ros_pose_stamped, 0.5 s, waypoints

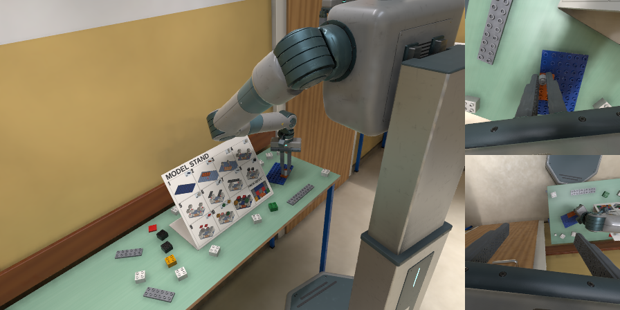R 454 -259 566, 0 0 -100, 0 100 0, 128. L 467 -27 43, 0 0 -100, 66 75 0, 14. Base. Camera -449 701 853, 76 -39 -52, -49 -87 -8
right_pose: {position: {x: 0.4542, y: -0.2591, z: 0.5663}, orientation: {x: 0.000, y: -1.000, z: -0.001, w: 0.001}}
right_gripper: {position: 0.1280}
left_pose: {position: {x: 0.4670, y: -0.0274, z: 0.0429}, orientation: {x: 0.352, y: 0.936, z: 0.000, w: 0.000}}
left_gripper: {position: 0.0144}
base: {forward: 0.0000, left: 0.0000, turn_left: 0.000}

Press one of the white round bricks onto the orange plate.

right_pose: {position: {x: 0.4543, y: -0.2584, z: 0.5665}, orientation: {x: 0.000, y: -1.000, z: 0.000, w: 0.000}}
left_pose: {position: {x: 0.4687, y: -0.0284, z: 0.0329}, orientation: {x: 0.353, y: 0.936, z: -0.002, w: 0.000}}
left_gripper: {position: 0.0000}
base: {forward: 0.0001, left: -0.0002, turn_left: 0.000}
